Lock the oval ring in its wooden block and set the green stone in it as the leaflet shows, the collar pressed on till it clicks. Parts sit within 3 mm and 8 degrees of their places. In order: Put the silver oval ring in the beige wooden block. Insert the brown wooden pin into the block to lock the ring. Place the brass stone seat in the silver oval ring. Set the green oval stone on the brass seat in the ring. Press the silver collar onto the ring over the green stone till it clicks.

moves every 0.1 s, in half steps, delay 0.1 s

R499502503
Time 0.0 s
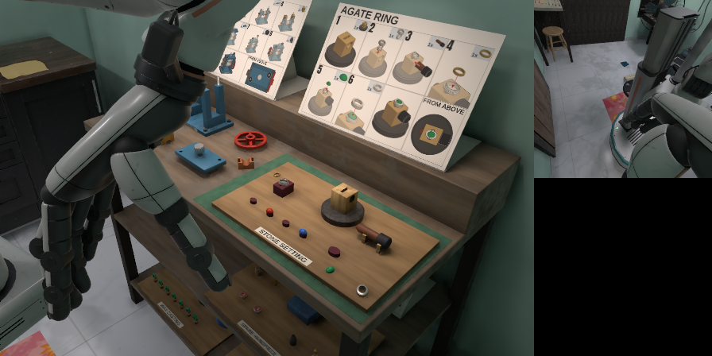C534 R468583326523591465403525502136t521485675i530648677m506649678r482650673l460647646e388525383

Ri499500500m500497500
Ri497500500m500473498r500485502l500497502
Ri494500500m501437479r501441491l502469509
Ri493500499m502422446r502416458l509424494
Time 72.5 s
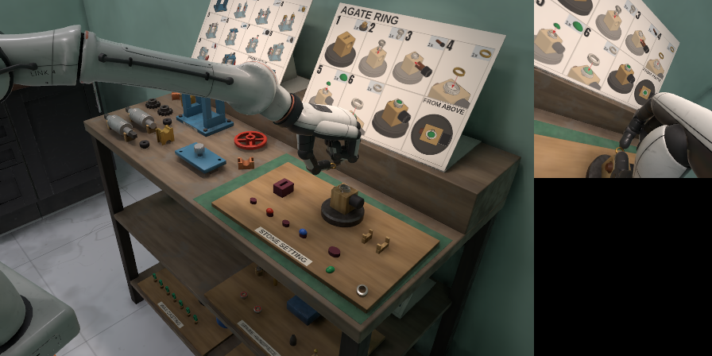C534 R537630453522597506590477536000t525550654i527579657m509563592r486559582l469559574e399556402

R529510478491468518500
R527512478493468519500
R524516480495472518500
R519516484496480515500
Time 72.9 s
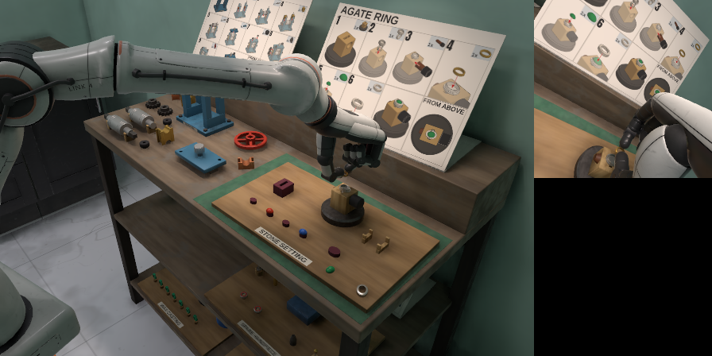C534 R543631448509600502582491557000t525550654i527579657m509563592r486559582l469559574e413563401

R512516492499486512500
R505510497499492507500
hold
hold
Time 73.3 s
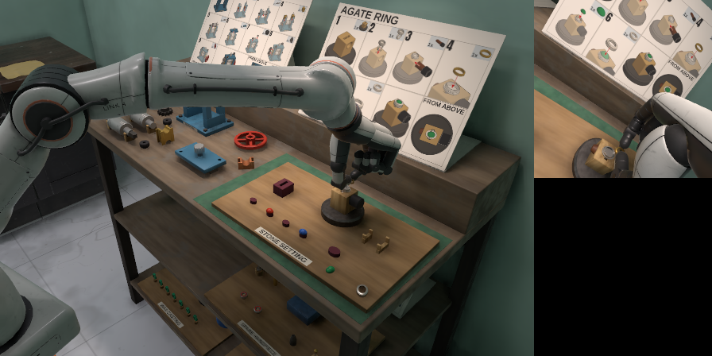C534 R545634445500600500575500567000t525550654i527579657m509563592r486559582l469559574e423571401

hold
R498504505
R495506509
R493508510
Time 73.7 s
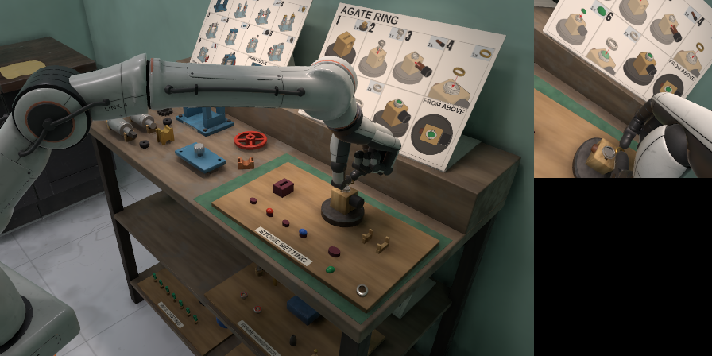C534 R545634446500600500575500567000t525550654i527579657m509563592r486559582l469559574e423571401

R492508511
R493510510
R495510509
R496512506
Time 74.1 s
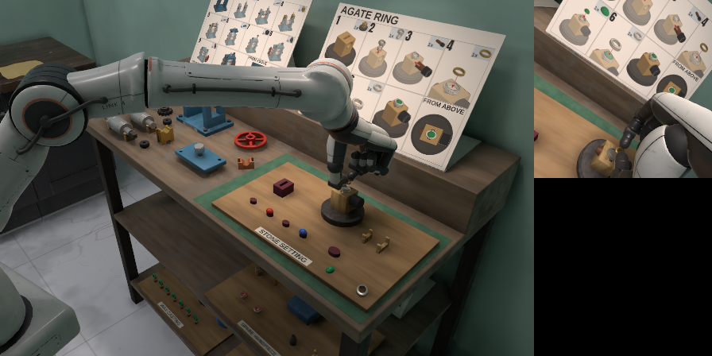C534 R544635447500600500575500567000t525550654i527579657m509563592r486559582l469559574e422570402

R495512504
R497512504
R499510503
R499510503
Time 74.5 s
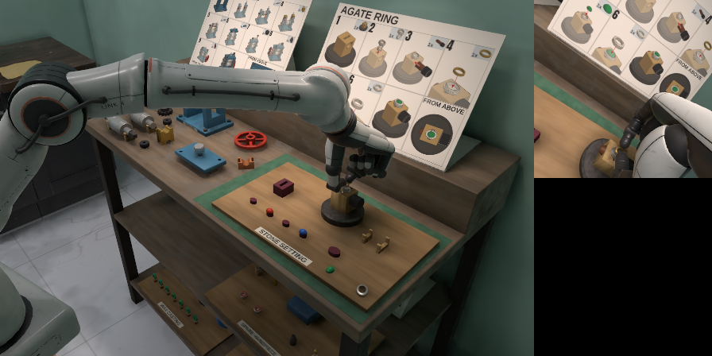C534 R543637448500600500575500567000t525550654i527579657m509563592r486559582l469559574e421570402

R499508503
R499508503
R499508503
R499508503
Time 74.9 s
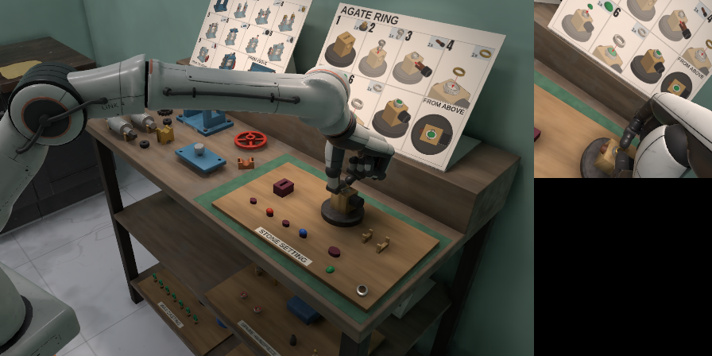C534 R543639448500600500575500567000t525550654i527579656m509563592r486559582l469559574e421570402

R499502503
hold
hold
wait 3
Rt501503499i500498499r500501499
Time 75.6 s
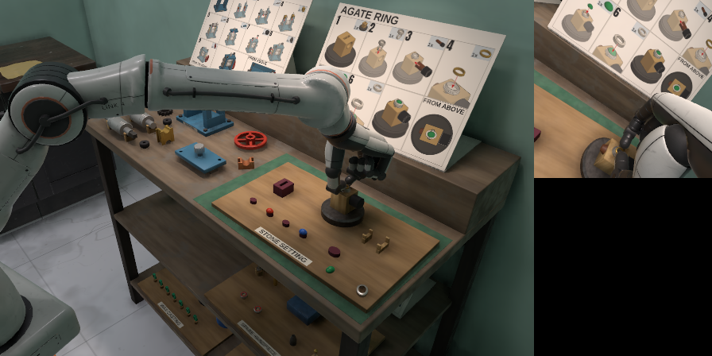C534 R543638448500600500575500567000t525550654i527579656m509563592r486559582l469559574e421570402

Rt500501500i500499500r500500499
Rt500499500i500501500r500499500
Rt500498500i500502500r500500501
Rt500497500i500503500
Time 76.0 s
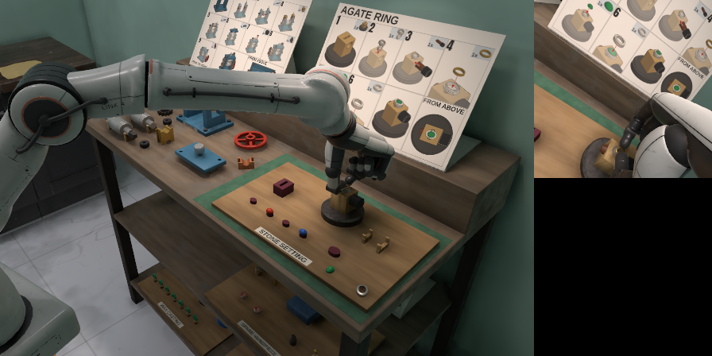C534 R543638448500600500575500567000t525550655i527579657m509563592r486559582l469559574e421570402

Rt500494500i499507500m500499505r500499503l501498503
Rt500493500i499509500m500499508r500499503l500498505
Rt500495500m500499510r500496505l500499505
Rt500498500i499504500m500500508r500497505l500500504
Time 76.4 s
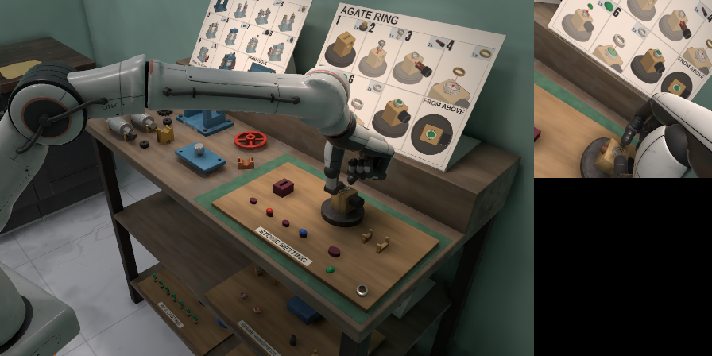C534 R543639448500600500575500567010t525544655i526588656m509562598r486558585l469557578e421570402

Rm500500505r500498504
Rm500500503r500500503l500500502
Rr500500502l500500502
Rr500501502
R501496502r500501502l501499502
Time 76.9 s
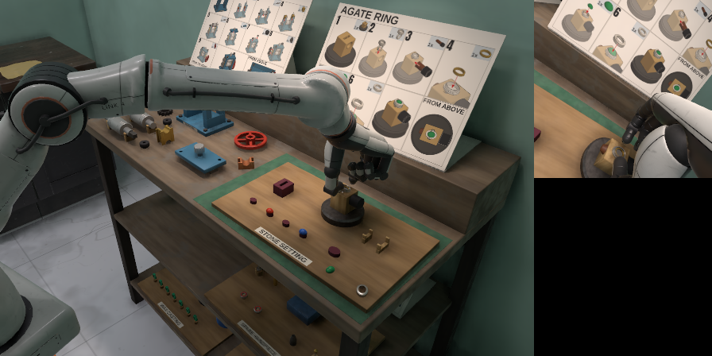C534 R543639448500600500575500567012t525543655i525590657m509562605r486555591l469557582e421570402

R501492502r500501502
R498494501r500501502
Rl501499501
R499502503
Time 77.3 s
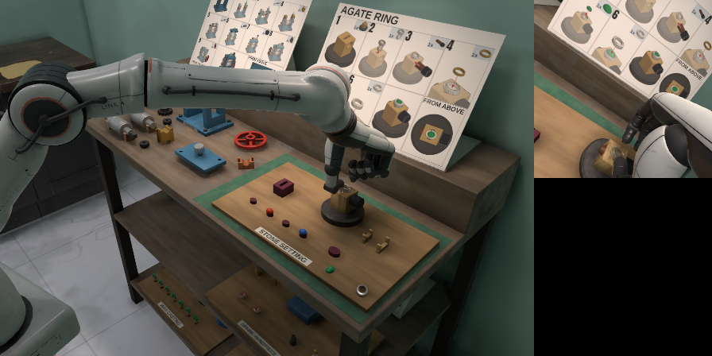C534 R543637448500600500575500567012t525543655i525590657m509562605r486557593l470556584e421570402

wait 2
Rt500501500
R498498501502496495500
R496494497503492488500
R493488490502486481500
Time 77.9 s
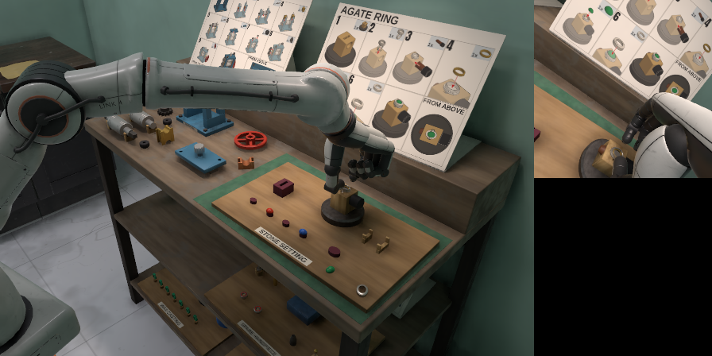C534 R543637447503600501573497568011t525543654i525590657m509562605r486557594l470556584e421569402

R490488483501480478500
R488492475499476478500
R487498468498472481500
R488502464497468484500
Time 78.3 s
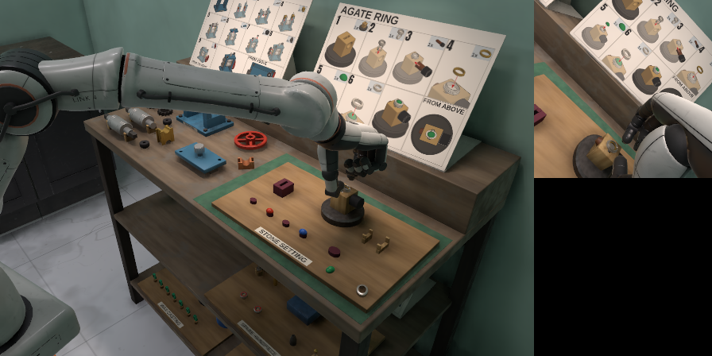C534 R542634443518598502560487579011t525543654i525590657m509562605r486557594l470556584e414563398

R488504459496468486500
R488508455495468489500
R488510455494468492500
R488514450491466495500
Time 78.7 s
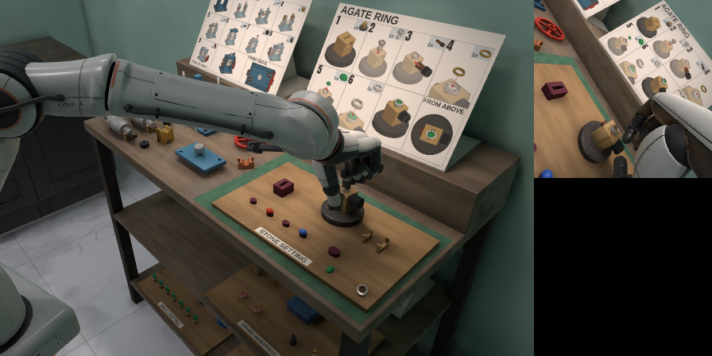C534 R540634433529596504538484591011t525543654i525590657m509562605r486557594l470556584e412562394

R489518448488466499500
R491522447489466505500
R489526448489468510500
R492528449487470515500
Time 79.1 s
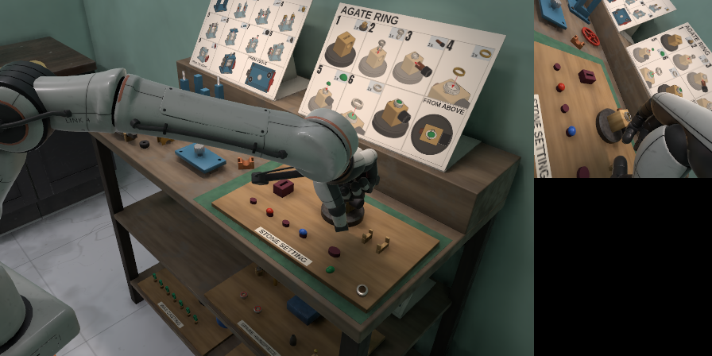C534 R538638422529595505513491599011t525543654i525590657m509562605r486557594l470556584e417565389

R493530452487470519500
R495536456489472525500
R496542458490474527500
R497544466492478526500
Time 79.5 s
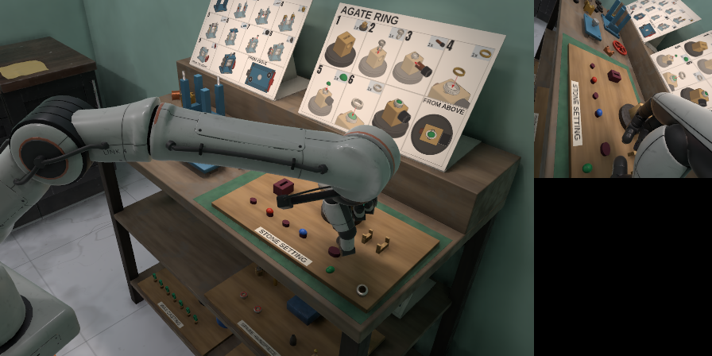C534 R536644411517599503491499600011t525543654i525590657m509562605r486557594l470556584e429576386

R497542475493482523500
R497536484496488520500
R498528492498494514500
R496518497
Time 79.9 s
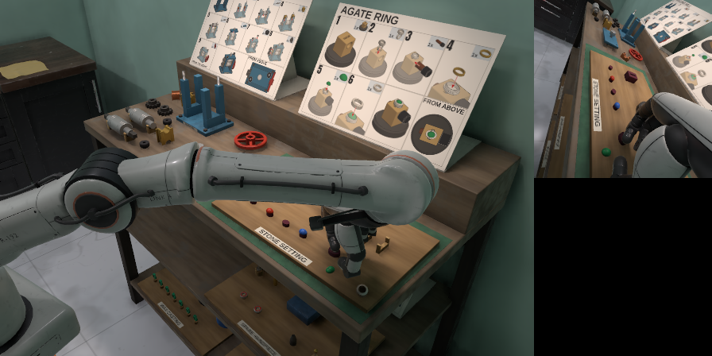C534 R535651406503600501479499598011t525543654i525590657m509562605r486557594l470555584e442595384

R496508502498500505500
hold
hold
Rt500502500i500497500
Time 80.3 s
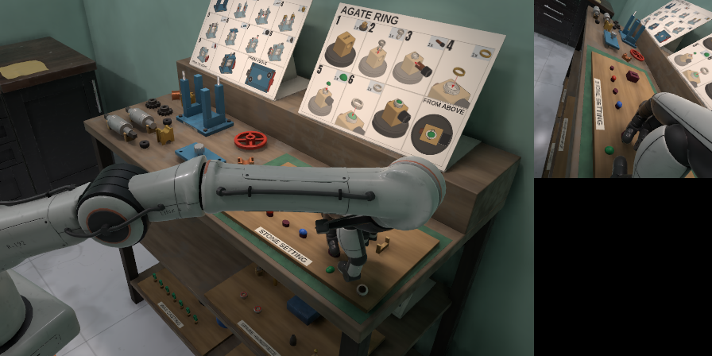C534 R535652405500600501479499598011t525543654i525590657m509562605r486557594l470555584e445602383

R495504503498502501500t500502499i500497499
R490506502t500508497i501492497m500500497r500501497l500500497
R488506503499502498500t500501499i500498499m500500501r500501500l500500501
R487508501499504498500t500505498i501494498m500500498r500501498l500500498
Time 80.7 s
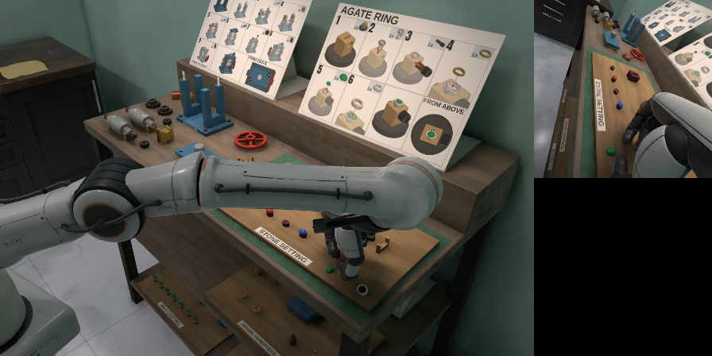C534 R534653405500600500479500598004t525548653i525585655m509562603r486557592l470556583e444600383

R489508501500504500500t500497502i500503502m499500502r500500502l500500502
R492508502
R495508503500502500500i499504502
R493510503
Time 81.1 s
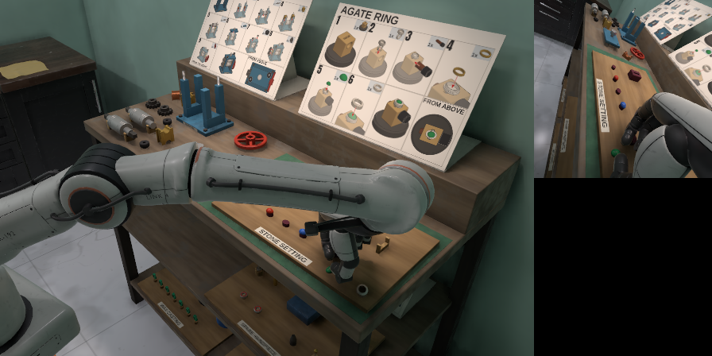C534 R532654405500600500482500598006t525547654i526587656m508561605r486557594l470555585e441593383

R495512503500502500500
R496510502500502500500
R498510501
hold
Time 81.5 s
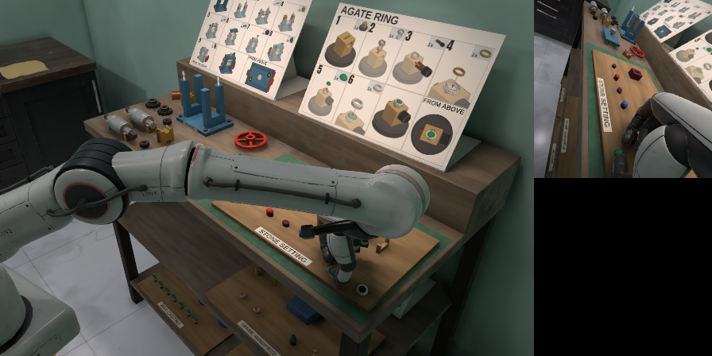C534 R532656405500600500483500599007t525546655i525588657m508561605r486557594l470556585e440591383

R499508503
R499508503
R499510503
R499510503
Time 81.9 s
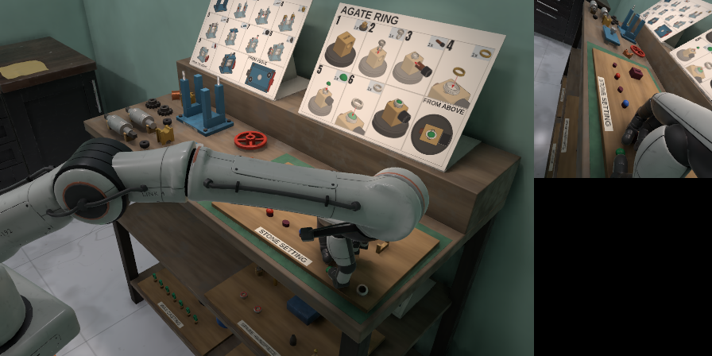C534 R532657405500600500483500599007t525546655i525587656m508561605r486557594l470556585e440591383

R499502503
hold
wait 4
Rt500506500i500497500
Rt500507500i500495500
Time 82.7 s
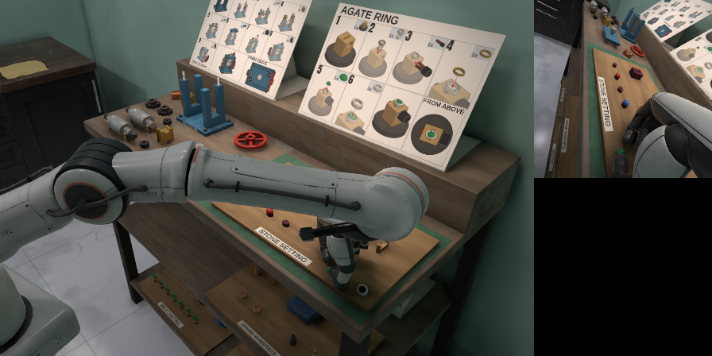C534 R532657405500600500483500599007t525546654i525587656m508561605r486557594l470556585e440591383

hold
Ri501495500
Rt500502500i501495500m500501501
Ri501495500
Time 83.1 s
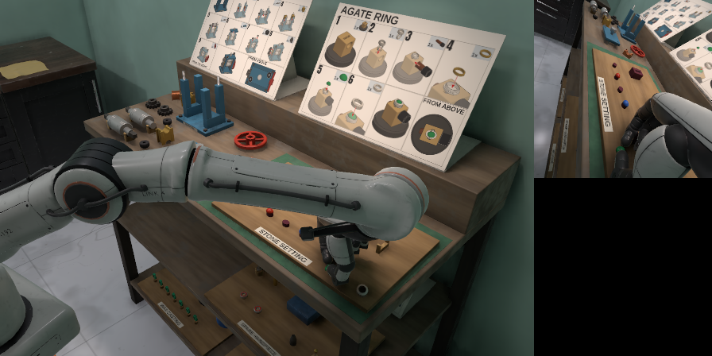C534 R532657405500600500483500599000t525552655i525584657m508561605r486557594l470556585e440591383

Rt500498500i499500500
R498504501t500500499i500498499m500500499r500500499l501500499
Rt500502498i500497498m500500495r500500496l501500496
Rt500504498i501495498
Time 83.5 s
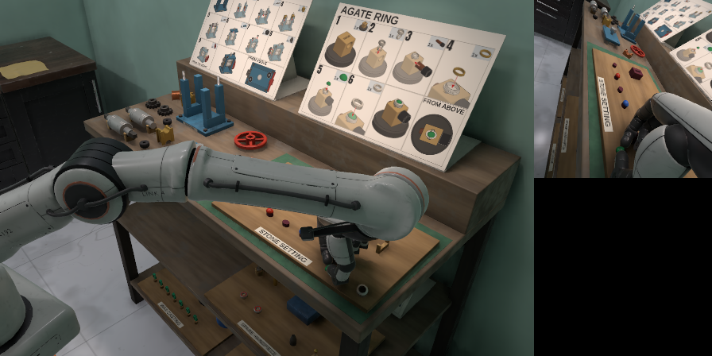C534 R532657405500600500483500599000t525552655i526582657m509562605r486557594l470556585e440591383

Rm500500495r500500496l501501496
Rt500503499i500496499m500500496r500500496l501501496
R499504503t500502499i500498499m500500496r500500496
Rm500500496r499501496l500501497
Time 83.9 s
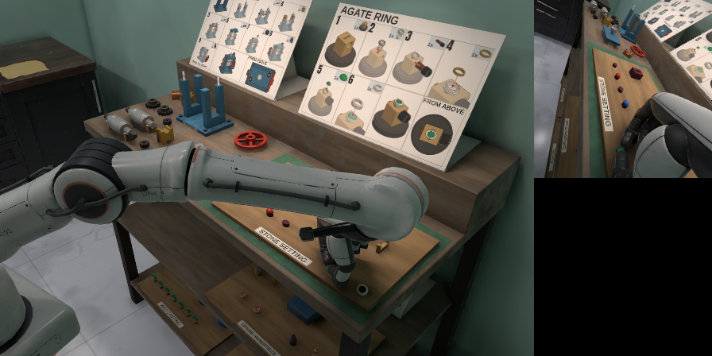C534 R532657405500600500483500599000t525552654i526581657m509562599r486557589l470556580e440591383

Rm500500498
hold
Rt500503499i500497499r500501500
Rr500501499
Rt500504499m500501499l500500499
Ri501496499m500501498r500501498
Rm500501497r500501497l500501498
R499500503
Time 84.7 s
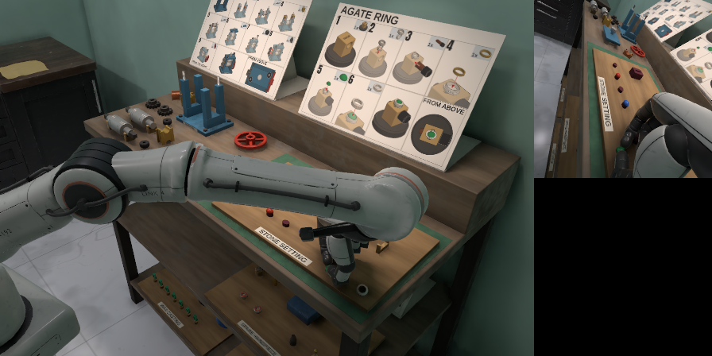C534 R532657405500600500483500599000t524552655i526581657m509563595r486559584l469558576e440591383

R499492503m500500498r499501498
R497480504500504496500t500503498i500497498
R498468505499508489500t500502499i500498499m500500501r500500501l501499501
R498460510501514484500m500500503r500499502l501499502
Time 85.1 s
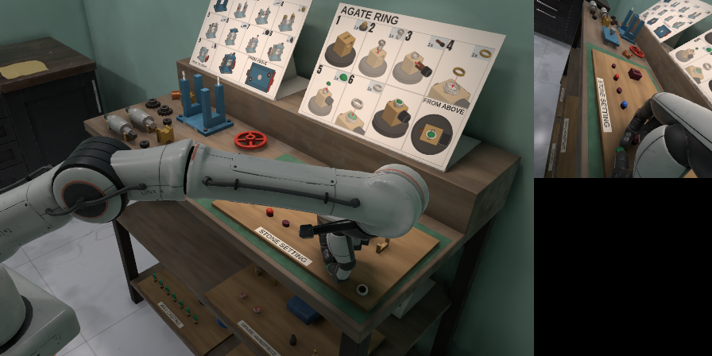C534 R532655405501600500484500599000t524552655i526581657m509563592r485560582l469558574e439589383

R500456518504520480500m500499504r500499503
R500454524506528480500t501503499i501497499
R504456531506530480500i501496498m500500501
R505464535507530481500t501504498m500501499r500501499
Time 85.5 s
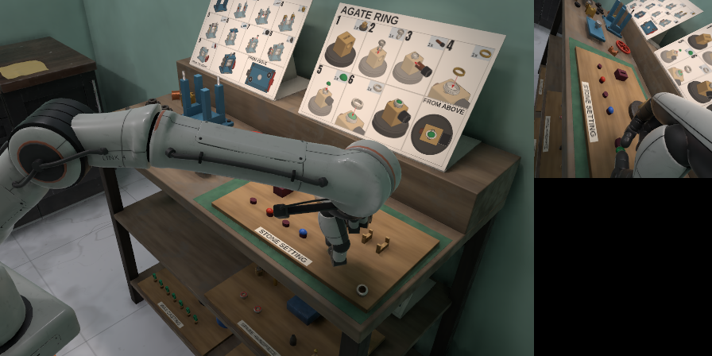C534 R532646408513599501499499600000t524552655i526581657m509562595r486559585l469557576e427574384

R507468539508532483500t500504498m500501497r500501498l500501499
R508470540508534485500l500501498
R509474542510534489500m500500498r500501498
R510478546510534493500
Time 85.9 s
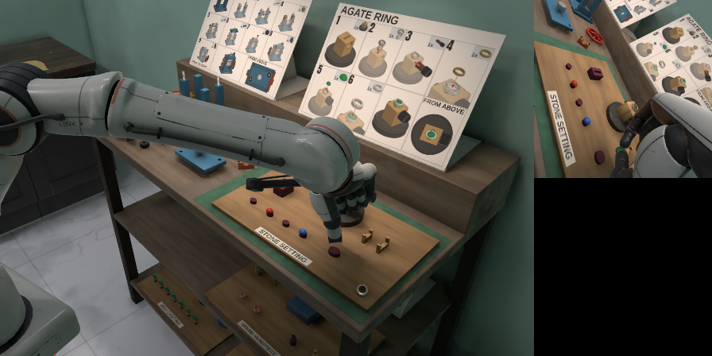C534 R535638415524597502523493597000t525552655i526581657m509563593r486560583l469558576e415564387

R512482545509534496500
R513482547508536498500
R514486544507536501500
R514490544506536504500
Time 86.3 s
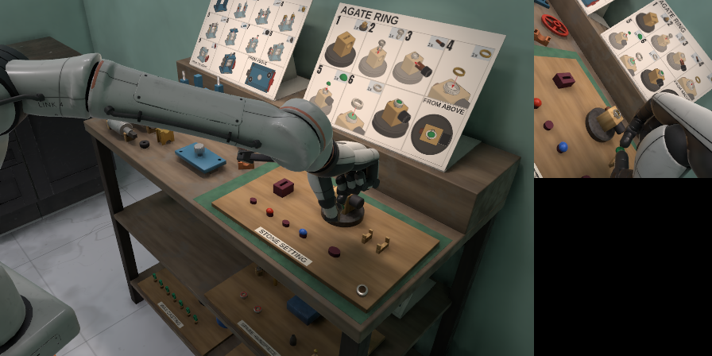C534 R537633424527596502547486587000t525552655i526581657m509563592r486560582l469558575e408559391

R514492544506534504500
R514492544507534506500
R514496544506534508500
R514500544504534509500
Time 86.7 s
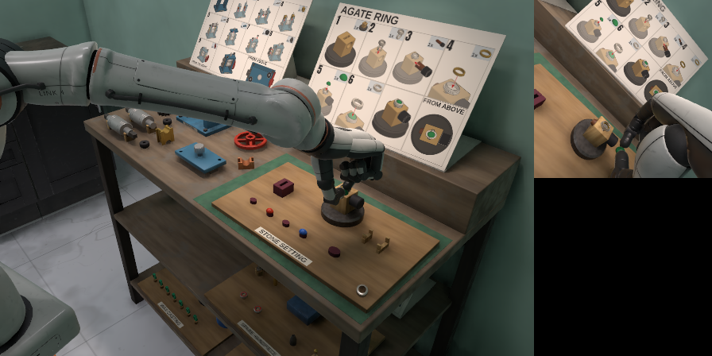C534 R540631433522598501569484571000t525552655i526581657m509563592r486560582l469558575e406558395

R516504543506532513500
R517506541505530515500
R513510533501526517500
R511512528499520516500
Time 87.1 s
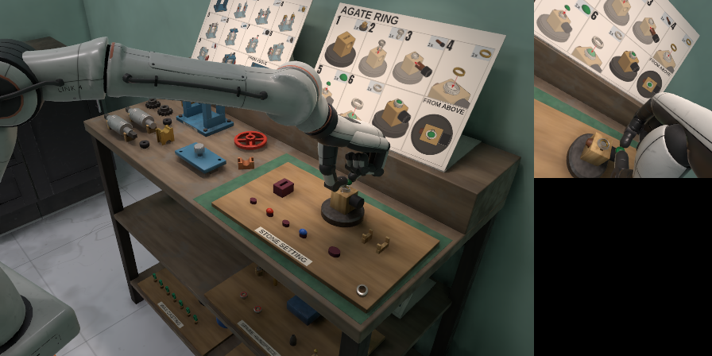C534 R543631441511599502585490552000t525552655i526581657m509563592r486560582l469558575e410561399

R508512518498512514500
R505510511498508510500
hold
R499504503t500503499i500497499
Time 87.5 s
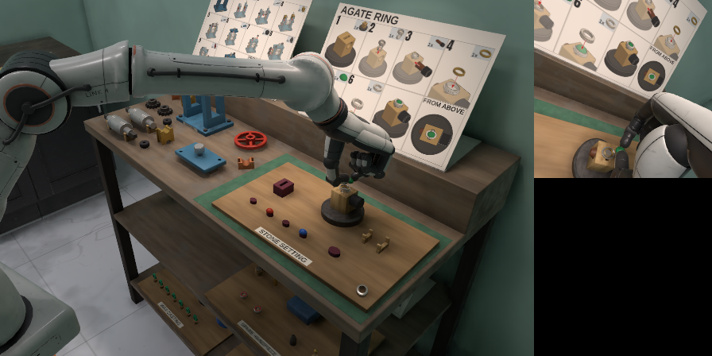C534 R544633445500600500591500542000t525552655i526581657m509563592r486560582l469558575e416566403

Rm500500502r500499502l501499501
Rm500500503l501499502
R498502505r500499503
R494508511m500500502l501500502
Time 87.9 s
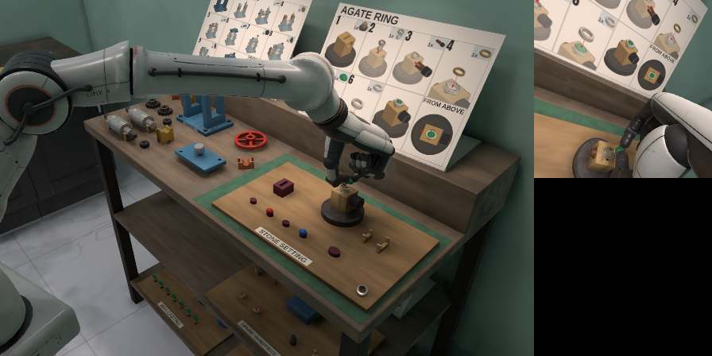C534 R544634445500600500591500542000t525552655i526581657m509563594r486559584l469558576e416566403

R492516515
R493522514
R495522509
R498520505
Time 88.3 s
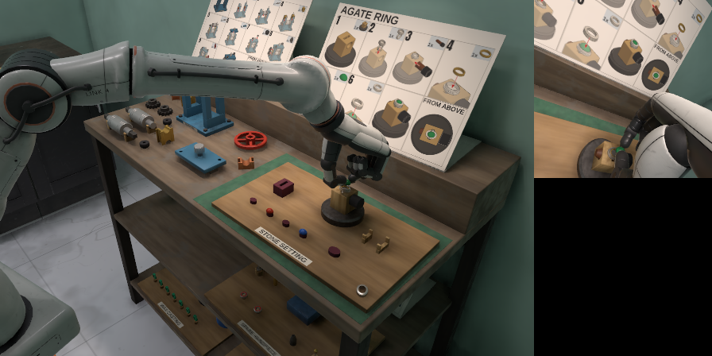C534 R543636447500600500591500542000t525552655i526581657m509563595r486559586l470558577e416565404

R499514503
hold
hold
Rt500502499i500498499m500500501
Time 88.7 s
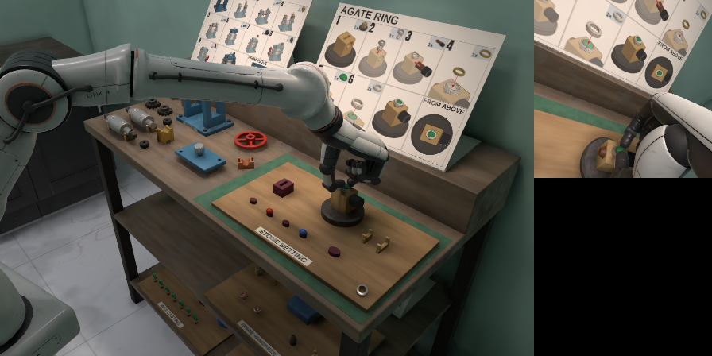C534 R543638447500600500591500542000t525552655i526581657m509563596r486559586l470558577e416565404

Rt500501500i500499500m500500501
Rt500499500i500501500m500500499
Rt500498500i500502500m500500499
Rt500497500i500503500
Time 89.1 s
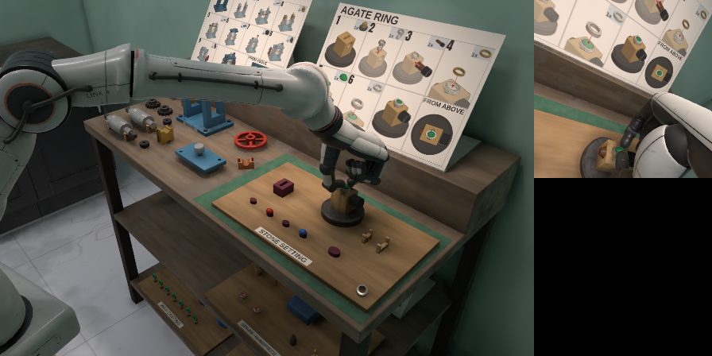C534 R543639447500600500591500542000t524551655i526582657m509562595r486559586l470558577e416565404

Rt500497500i499504500
Rt500493500i499508500m500500503r500499502l500499502
Rt500491500i499509500m500498505r500498504
Rm500498506r500498505l500500504
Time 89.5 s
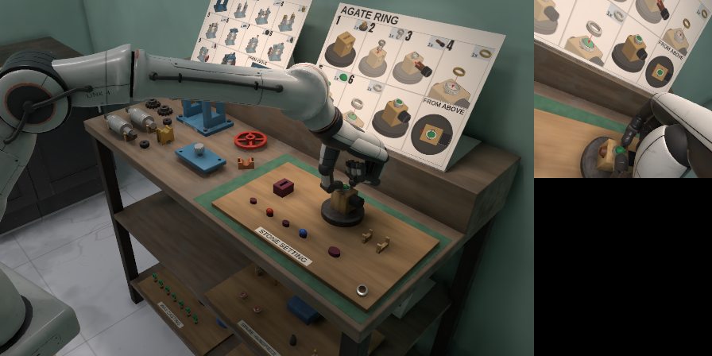C534 R543639447500600500591500542007t524546655i525588657m509562597r486558587l470557578e416565404

Rm500500507l500500502
Rr500500503l500500502
Rr500500503l500500502
R499500503
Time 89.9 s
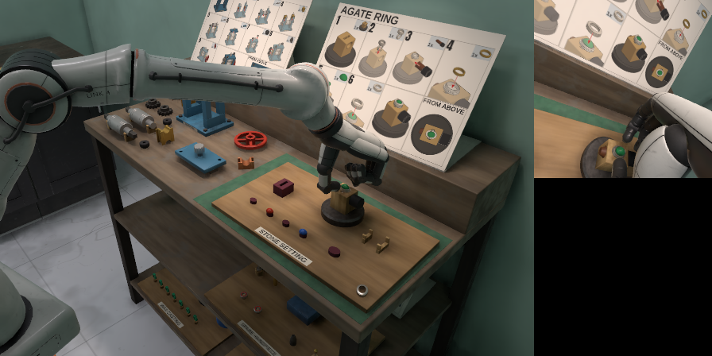C534 R543639447500600500591500542016t524540655i525593657m509562604r486557592l469557582e416565404

R499496503m500500501l501500502
R499492503l501499501
hold
Rl500499501
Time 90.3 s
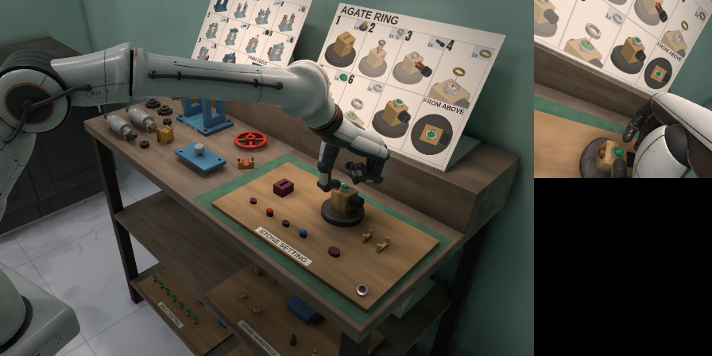C534 R543637447500600500591500542015t524540655i525593657m509562605r486557593l470556584e415565404

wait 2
R498496501502502495500
R496490497503506488500
R496484486504510480500
R493486477507516477500
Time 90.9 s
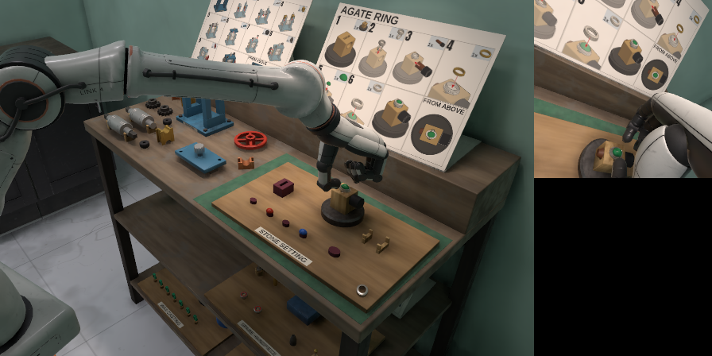C534 R543636447505600501592495540015t524540655i525593657m509562605r486557594l469556584e413563403

R494488463508520474500
R493492452508522474500
R493498437508524474500
R493504424508524479500
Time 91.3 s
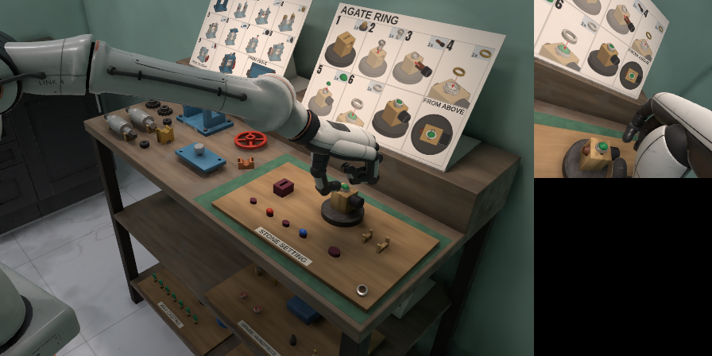C534 R543633439523597506594476526015t524540655i525593657m509562605r486557594l470556584e401556399

R495510414508524485500
R499514408508524494500
R501522402506524504500
R503526402503526512500
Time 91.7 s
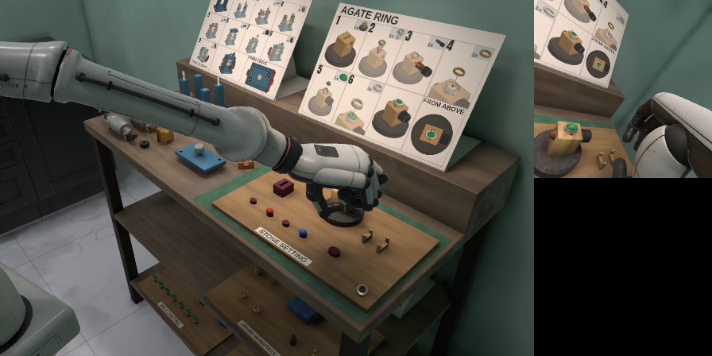C534 R543634421536593508593464507015t524540655i525593657m509562605r486557594l470556584e394553395

R505532407500526520500
R506534413498526523500
R506540422495524527500
R505542436496522529500
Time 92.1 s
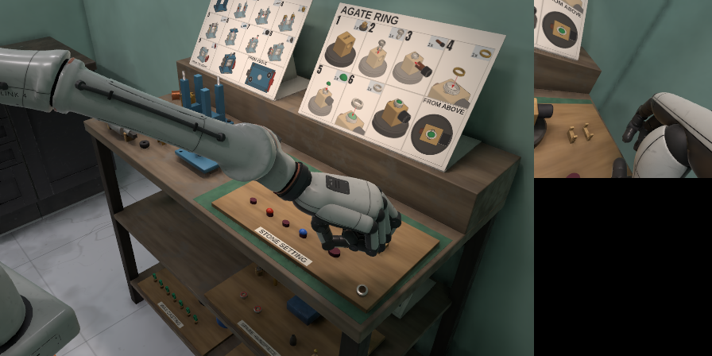C534 R543640400525597505596476488015t524540655i525593657m509562605r486557594l470556584e397554392

R506544446496518529500
R505542463496514524500
R503534479495508518500
R502524490497504512500
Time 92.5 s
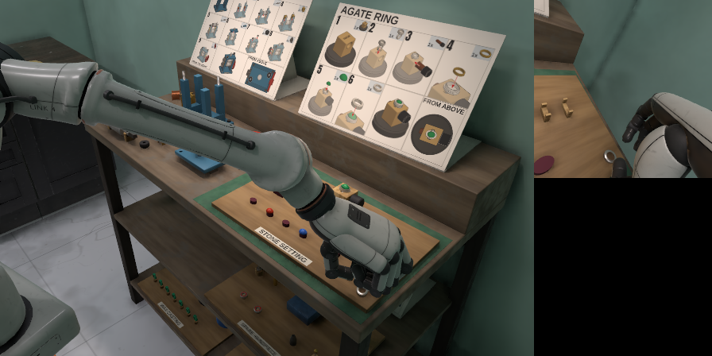C534 R543649388506600501597495475015t524540655i525593657m509562605r486557594l470556584e407559390

R501512497
R501506502499502503500
hold
hold
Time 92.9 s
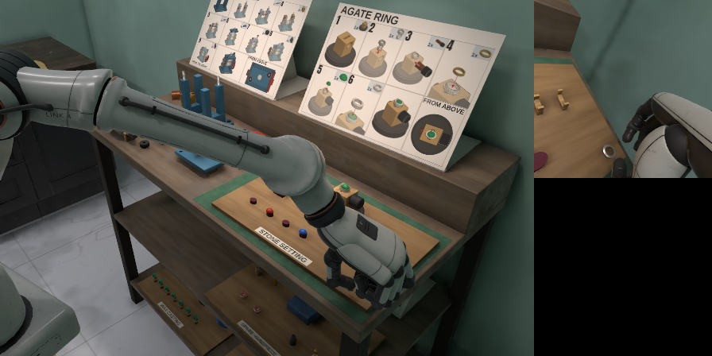C534 R543652386500600500596500473015t524540655i525593657m509562605r486557594l470556584e411561390

hold
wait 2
R501500502
hold
hold
